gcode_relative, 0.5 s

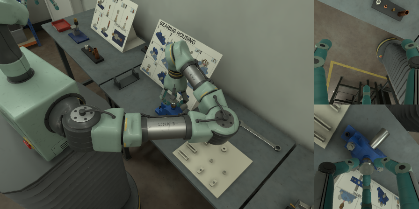R 427 -245 134, 0 0 -100, 2 100 0, 34, tips 0 -25 145, 21 13 146, -22 12 145. L 379 555 324, 0 0 -100, 65 -76 0, 142, tips 0 82 147, 71 -41 147, -71 -41 147. Base. Camera -93 -565 792, 52 41 -75, 62 -78 0

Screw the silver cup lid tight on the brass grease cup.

T1 G91 G1 X-0.5 Y0.4 Z0.4 A0.2 B0.2 C58.9 S40.1
T1 M100 (thumb) 0.0 -3.1 0.7
T1 M100 (index) 3.4 1.2 1.2
T1 M100 (middle) -2.2 1.1 1.1
